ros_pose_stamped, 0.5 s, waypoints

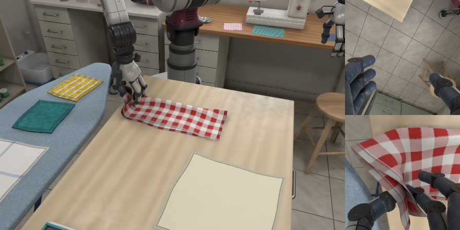R 461 -448 54, 0 0 -100, 71 71 0, 0, tips 0 -8 142, 23 32 146, 0 8 149, -23 32 146. L 706 215 216, 0 0 -100, -93 36 0, 83, tips 0 51 145, 23 -50 147, 0 -50 146, -23 -50 146. Camera 1321 -705 660, -71 35 -61, 45 89 0
right_pose: {position: {x: 0.4605, y: -0.4478, z: 0.0542}, orientation: {x: -0.382, y: -0.924, z: 0.001, w: 0.001}}
right_gripper: {position: 0.0000}
right_thumb: {thumb_x: 0.0000, thumb_y: -0.0082, thumb_z: 0.1418}
right_index: {index_x: 0.0230, index_y: 0.0319, index_z: 0.1464}
right_middle: {middle_x: 0.0000, middle_y: 0.0076, middle_z: 0.1492}
right_ring: {ring_x: -0.0230, ring_y: 0.0321, ring_z: 0.1465}
left_pose: {position: {x: 0.7058, y: 0.2151, z: 0.2158}, orientation: {x: -0.566, y: 0.824, z: -0.001, w: 0.000}}
left_gripper: {position: 0.0831}
left_thumb: {thumb_x: 0.0000, thumb_y: 0.0512, thumb_z: 0.1446}
left_index: {index_x: 0.0230, index_y: -0.0496, index_z: 0.1467}
left_middle: {middle_x: 0.0000, middle_y: -0.0496, middle_z: 0.1465}
left_ring: {ring_x: -0.0230, ring_y: -0.0496, ring_z: 0.1464}

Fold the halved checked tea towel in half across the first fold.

right_pose: {position: {x: 0.4884, y: -0.4226, z: 0.1020}, orientation: {x: -0.386, y: -0.923, z: 0.001, w: 0.001}}
right_thumb: {thumb_x: 0.0000, thumb_y: 0.0082, thumb_z: 0.1325}
right_index: {index_x: 0.0230, index_y: 0.0329, index_z: 0.1464}
right_middle: {middle_x: 0.0000, middle_y: -0.0125, middle_z: 0.1400}
right_ring: {ring_x: -0.0230, ring_y: 0.0327, ring_z: 0.1465}
left_gripper: {position: 0.0828}
left_thumb: {thumb_x: 0.0000, thumb_y: 0.0508, thumb_z: 0.1446}
left_middle: {middle_x: 0.0000, middle_y: -0.0497, middle_z: 0.1465}
